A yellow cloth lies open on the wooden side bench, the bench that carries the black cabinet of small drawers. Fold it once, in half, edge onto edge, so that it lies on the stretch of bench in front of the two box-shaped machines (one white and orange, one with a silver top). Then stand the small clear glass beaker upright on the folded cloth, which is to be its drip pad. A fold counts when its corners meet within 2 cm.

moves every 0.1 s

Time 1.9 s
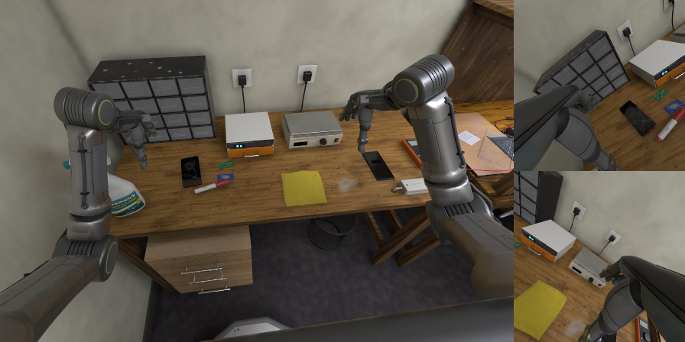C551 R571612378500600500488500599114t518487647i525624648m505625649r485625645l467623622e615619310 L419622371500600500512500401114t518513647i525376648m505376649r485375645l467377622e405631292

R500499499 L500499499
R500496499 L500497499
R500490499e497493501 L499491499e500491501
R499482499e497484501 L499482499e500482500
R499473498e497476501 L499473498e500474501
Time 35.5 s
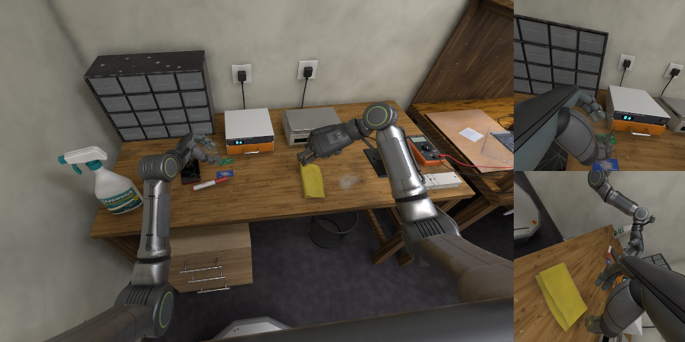C551 R551648384487591540405500470060t518516648i528595649m508595649r488548579l475547570e603632302 L463647390562570534539510408047t519480648i528416649m508414649r488450567l474450560e438649269

L530501488500524499500
L530501488500524499500
L530502488500524499500
L530502488500525499500
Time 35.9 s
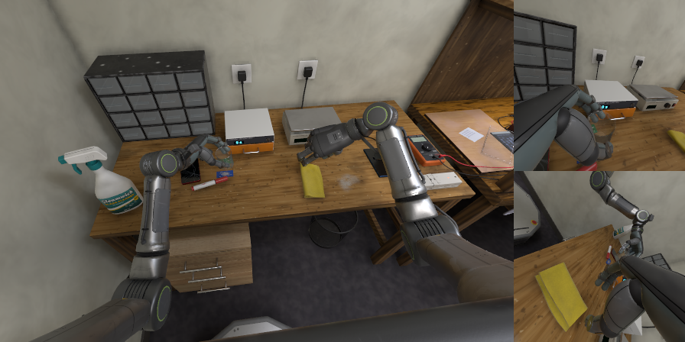C551 R551648384487591540405500470060t518516648i528595649m508595649r488548579l475547570e603632302 L474648385570570516511511401047t519480648i528416649m508414649r488450567l474450560e436648272

L530502488499525499500
L530501488499524500500
L530501488499524500500
L531501487500524500500
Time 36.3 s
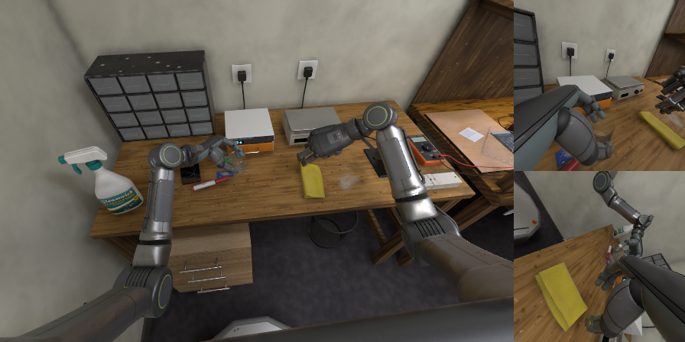C551 R551648384487591540404500470060t518516648i528595649m508595649r488548579l475547570e603632302 L485649380571570495483510402047t519480648i528416649m508414649r488450567l474450560e436645278

L530503488500523499500
L528505490500520499500
L524511492499516499500
L521518494499512500500
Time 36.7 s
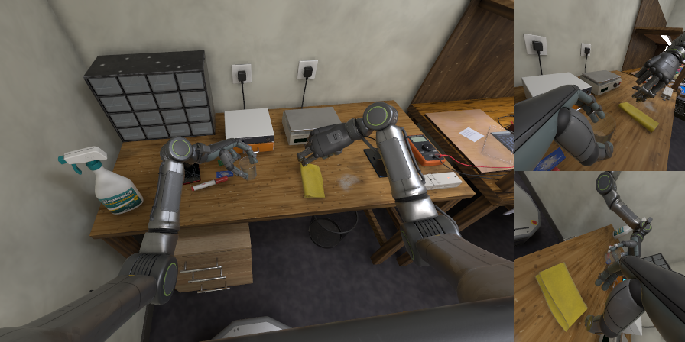C551 R551648384487591540404500470060t518516648i528595649m508595649r488548579l475547570e603632302 L494651377568570479461510409047t519480648i528416649m508414649r488450567l474450560e439642284

L517523495500508500500
L513523497500505500500
L509520498500503500500
L504516499
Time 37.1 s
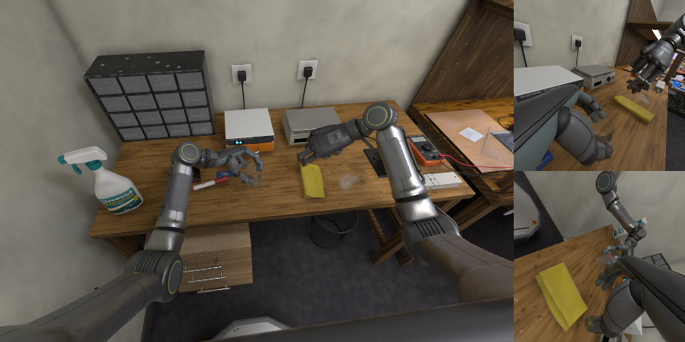C551 R551648384487591540404500470060t518516648i528595649m508595649r488548579l475547570e603632302 L499659376567570474455510411047t519480648i528416649m508414649r488450567l474450560e442641285

L501511499
hold
hold
hold
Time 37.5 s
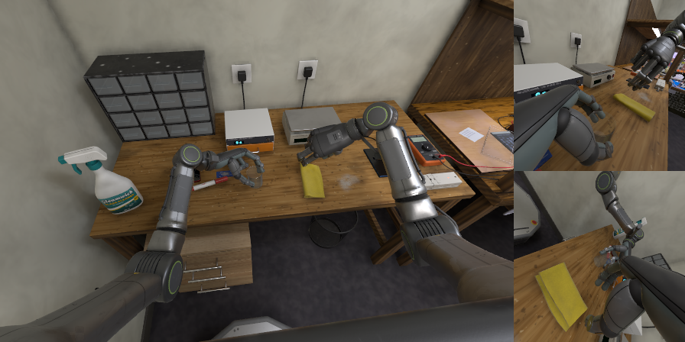C551 R551648384487591540405500470060t518516648i528595649m508595649r488548579l475547570e603632302 L499662376567570474455510411047t519480648i528416649m508414649r488450567l474450560e442641285

Lt501489499i499505499m499506498
Lt500496500i500502500m500502500
Lt500501500i500499500m500499500
hold
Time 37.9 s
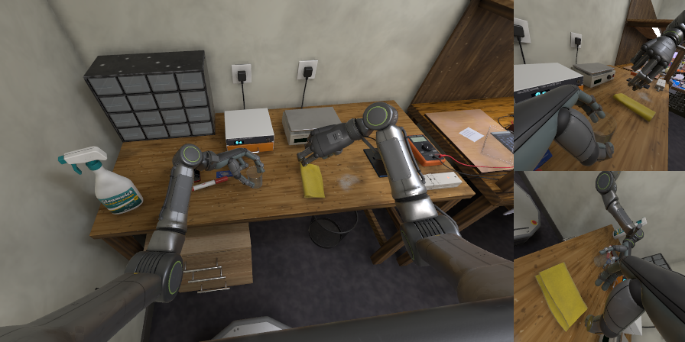C551 R551648384487591540405500470060t518516648i528595649m508595649r488548579l475547570e603632302 L499662376566570474455510411049t519481648i528415649m508414649r488450567l474450560e442641285

Lt500501500i500499500m500499500
Li500499500m500499500
L500499499t500503500i500497500m500497500
Lt499506500i500492500m500492500r500501502l500502502
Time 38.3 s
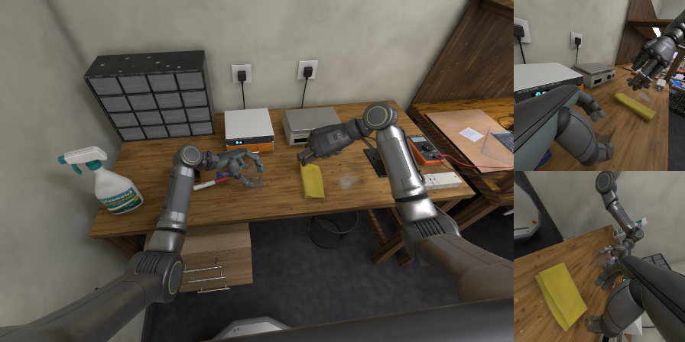C551 R551648384487591540405500470060t518516648i528595649m508595649r488548579l475547570e603632302 L499662376566570474455510411054t519483648i528412649m508411649r488450567l474450561e442641285

Lt499509500i500488500m500489500r500504504l500501504
Lt499510500i500487500m500488500r500502507l501502507
Lt499510500i500488500m500489500
Lt500510500i500489500m500489500r500501504l500500504
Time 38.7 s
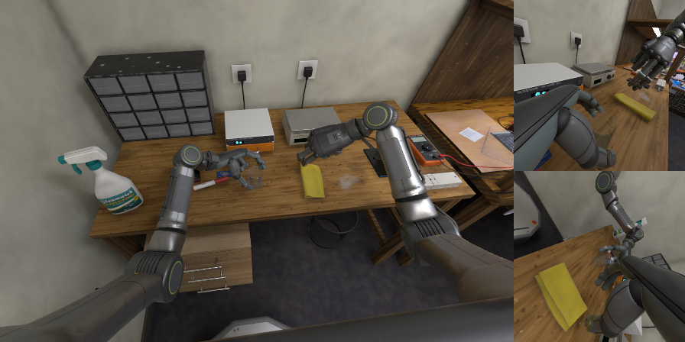C551 R551648384487591540405500470060t518516648i528595649m508595649r488548579l475547570e603632302 L499662376566570474455510411082t518496648i529396650m508396649r488452574l474453567e442641285

Lt500511500i500489500m500489500r500500502l500500502
Lt500509500i500490500m500490500r500500503l500500502
Lt500505500
Lt500501500r500500502
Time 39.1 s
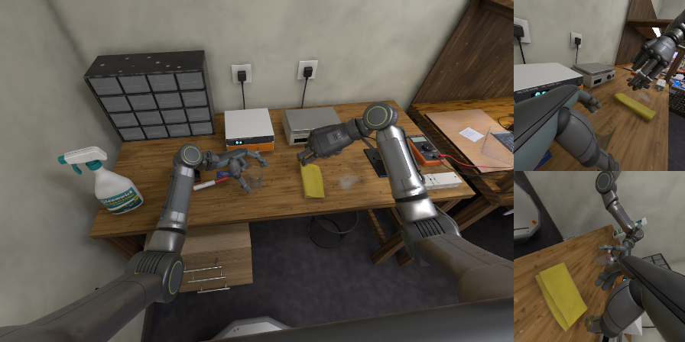C551 R551648384487591540405500470060t518516648i528595649m508595649r488548579l475547570e603632302 L499662376566570474455510411103t518505648i529384650m508384649r488453578l474453570e442641285

Lt500498500l501501501
hold
Lt500499500r500499501
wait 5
L498498499
L495492500
L491485502
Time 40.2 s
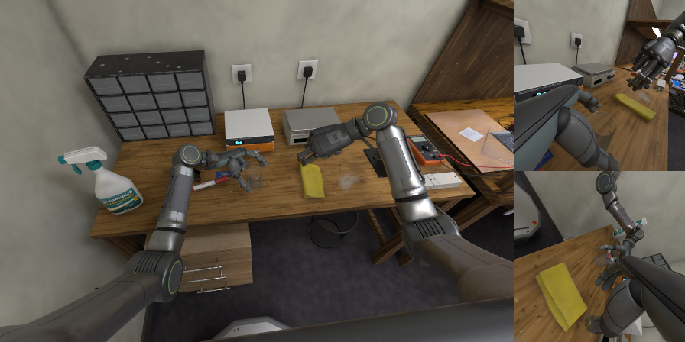C551 R551648384487591540405500470060t518516648i528595649m508595649r488548579l475547570e603632302 L499661376566570474455510411102t518504648i529384650m508384649r488452579l475454571e442641285

L489480503
L488479503
L488479503
L487478503500499500500
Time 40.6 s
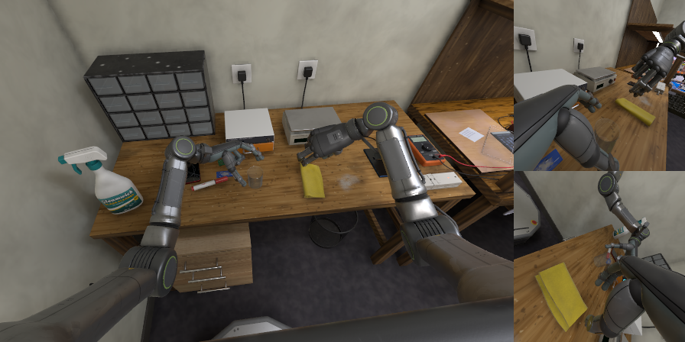C551 R551648384487591540405500470060t518516648i528595649m508595649r488548579l475547570e603632302 L495654377566570474455510411102t518504648i529384650m508384649r488452579l475454571e439640287

L485478503500497500500
L483479502500494500500
L479482502500489499500
L475484501500484499500
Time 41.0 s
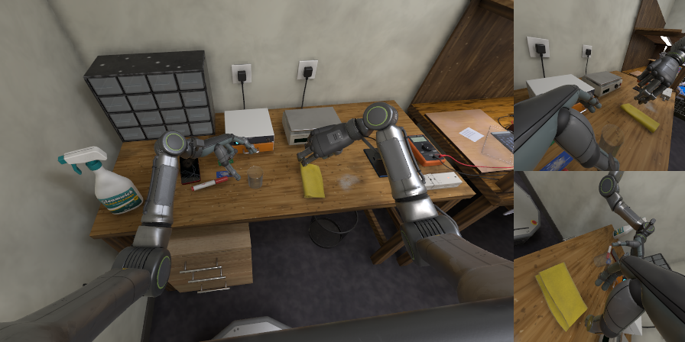C551 R551648384487591540405500470060t518516648i528595649m508595649r488548579l475547570e603632302 L489647379569570480463510407102t518504648i529384650m508384649r488452579l475454571e435640287

L472485501500480500500
L471484500500478500500
L471483500500478500500
L470484500500478500500
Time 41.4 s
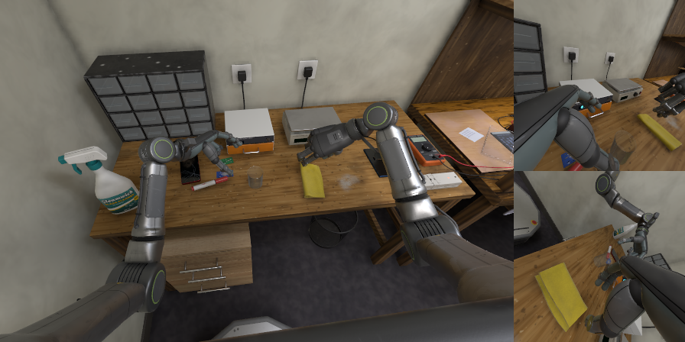C551 R551648384487591540405500470060t518516648i528595649m508595649r488548579l475547570e604632302 L479642380571570498488510401102t518504648i529384650m508384649r488452579l475454571e432644280

L470484501500477500500
L470483501501477500500
L471483501501477500500
L472483501500477500500
